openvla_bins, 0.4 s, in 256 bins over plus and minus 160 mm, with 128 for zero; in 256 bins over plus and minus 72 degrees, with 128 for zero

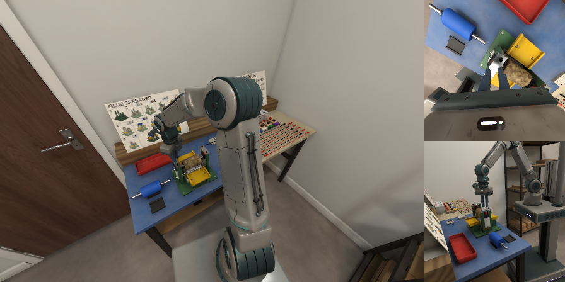R -184 86 711, 0 74 67, 33 -63 70, 16. Base. Camera 1543, 0 -75 -66

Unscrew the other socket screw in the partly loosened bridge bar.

124 124 133 128 192 186 36 128 128 128
